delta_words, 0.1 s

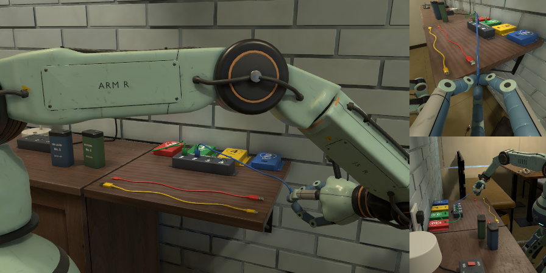R 200 330 704, -59 34 73, 78 47 41, 4, tips 0 -8 146, 8 5 146, -12 7 143. Base. Camera 1159, 0 26 97, 100 -1 0

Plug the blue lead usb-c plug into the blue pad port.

R right 0 close 4t501511495i489488491m502499499
